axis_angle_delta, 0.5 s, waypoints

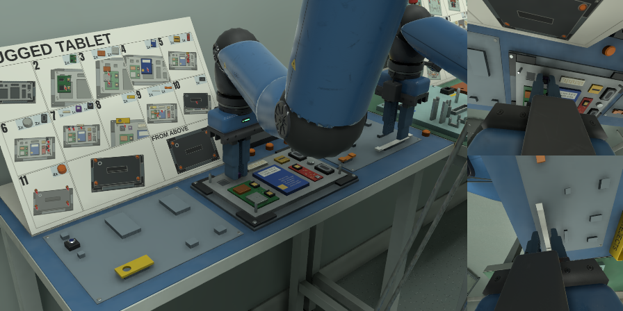R 384 -315 38, -1 0 -100, 100 0 -1, 24. L 473 50 31, 0 0 -100, 0 -100 0, 12. Base. Camera -173 591 487, 69 -57 -45, -64 -77 0

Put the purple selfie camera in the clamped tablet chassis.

left position: 0.0 0.0 -0.4; rotation: 0.85 -0.48 -0.22 0.1; gripper: 0.0
base: 0.0 0.0 0.0
